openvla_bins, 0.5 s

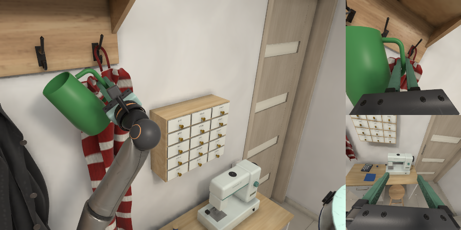R 648 271 736, -43 7 90, 88 -21 43, 80. L -188 -86 639, -57 -56 60, 76 -64 12, 11. Camera 1846, 2 -92 -40

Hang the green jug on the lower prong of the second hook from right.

128 128 128 128 128 128 255 51 113 135 122 113 97 1
